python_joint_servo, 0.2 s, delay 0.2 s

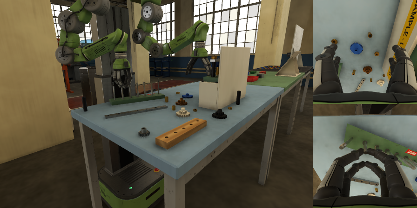R joints -39 -57 28 141 124 145 71, 159 -127 962, -1 2 -100, 0 100 2, 4, tips 19 -8 147, 18 12 146, -18 6 145, -18 -6 145. L joints 11 -35 78 74 110 160 -81, 406 260 1009, 0 0 -100, 100 0 0, 126, tips 18 74 147, 18 -74 147, -18 -74 147, -18 74 147. Torso joints 805. Base. Camera 965 -683 1118, -68 68 -27, 72 70 -3
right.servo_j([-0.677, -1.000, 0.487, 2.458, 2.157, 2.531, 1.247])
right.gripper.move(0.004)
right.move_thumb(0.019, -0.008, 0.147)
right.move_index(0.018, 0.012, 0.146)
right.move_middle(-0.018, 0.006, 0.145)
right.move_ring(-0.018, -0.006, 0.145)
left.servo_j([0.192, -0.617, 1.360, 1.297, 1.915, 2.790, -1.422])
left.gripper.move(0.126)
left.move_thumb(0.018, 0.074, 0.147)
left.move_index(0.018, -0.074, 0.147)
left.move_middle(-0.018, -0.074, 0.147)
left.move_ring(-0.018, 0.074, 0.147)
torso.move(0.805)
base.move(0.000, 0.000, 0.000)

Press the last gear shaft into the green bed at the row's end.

right.servo_j([-0.679, -1.013, 0.508, 2.460, 2.140, 2.551, 1.232])
right.gripper.move(0.000)
right.move_thumb(0.019, -0.004, 0.145)
right.move_index(0.018, 0.003, 0.143)
right.move_middle(-0.018, 0.001, 0.143)
right.move_ring(-0.018, -0.001, 0.143)
